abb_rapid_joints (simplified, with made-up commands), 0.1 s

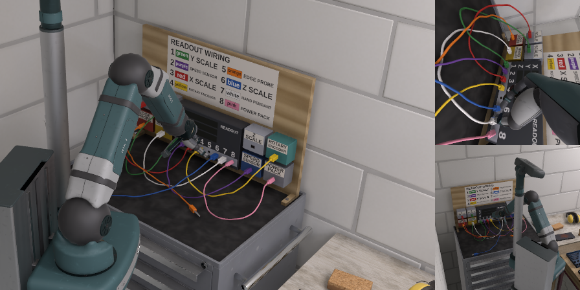R joints -77 33 106 -12 -54, 223 626 113, 57 31 -76, -46 89 1, 6, tips 15 20 124, 20 43 118, 5 40 64. Torso joints 732. Base. Camera 471 -1155 1118, -10 87 -48, 99 15 6
MoveAbsJ [-77.0,32.8,105.6,-11.6,-54.4], v10, fine, tool0;
g_MoveTo 6.2;
Set_thumb [14.6,20.3,124.3];
Set_index [20.4,43.1,117.8];
Set_middle [5.1,39.9,63.8];
Set_torso [732.3];
Set_base [0.0,0.0,0.0];

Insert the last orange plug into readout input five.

MoveAbsJ [-76.3,29.1,107.5,-6.9,-46.6], v200, fine, tool0;
g_MoveTo 6.1;
Set_thumb [14.5,19.9,124.3];
Set_index [20.5,43.1,117.4];
Set_middle [5.0,39.5,64.4];
